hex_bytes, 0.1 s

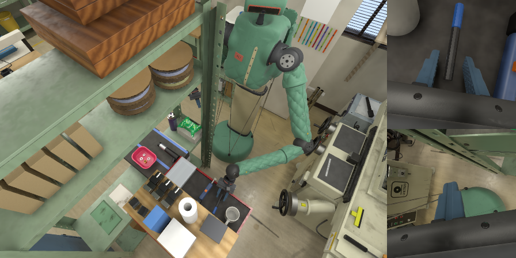R 7 1360 1073, 29 70 -66, -86 49 15, 0. L 134 1322 301, -32 77 -55, -86 0 50, 38. Camera 1355, -3 85 53, 100 3 0

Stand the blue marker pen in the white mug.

800800800800800800FFE7E47FE83B800800800A8B
